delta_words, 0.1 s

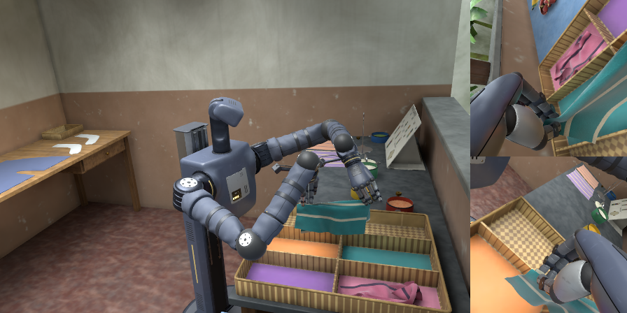R 193 639 1213, 0 100 1, 13 -1 99, 0, tips 17 36 123, 20 52 124, 5 46 125, -12 47 122, -28 90 109. L 407 636 1171, 42 91 -7, 14 1 99, 0, tips 16 -31 123, 20 -45 124, 5 -46 124, -12 -47 121, -28 -90 109. Base. Camera 1630, -3 34 94, 100 8 0

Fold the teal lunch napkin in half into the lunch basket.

R right 0 open 1t499508497i501497498m500496498l500500500 L right 0t501490497i500506497m500501499r500500500l500500500 B500500500
